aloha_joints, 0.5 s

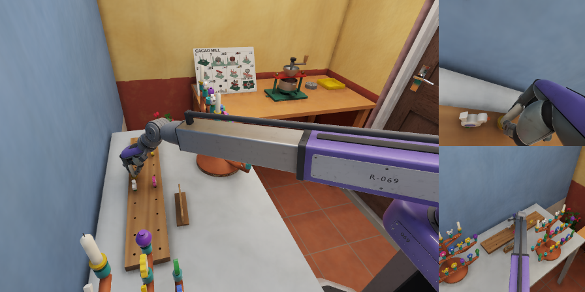R joints 39 79 314 12 -42 -20, 773 -524 864, 3 -2 -100, 90 -42 3, 0, tips 15 40 121, 15 65 122, 6 36 85, -8 31 75, -18 32 67. Torso joints 710. Base. Camera 606 158 1468, -17 -78 -60, -98 19 4
[0.674, 1.383, 0.314, 0.217, -0.729, -0.349, 0.00, 0.015, 0.040, 0.121, 0.015, 0.065, 0.122, 0.006, 0.036, 0.085, -0.008, 0.031, 0.075, -0.018, 0.032, 0.067, 0.710, 0.000, 0.000, 0.000]

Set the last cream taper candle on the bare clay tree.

[0.674, 1.395, 0.313, 0.215, -0.741, -0.346, 0.00, 0.017, 0.053, 0.116, 0.017, 0.054, 0.120, 0.006, 0.033, 0.079, -0.008, 0.029, 0.069, -0.016, 0.030, 0.061, 0.710, 0.000, 0.000, 0.000]
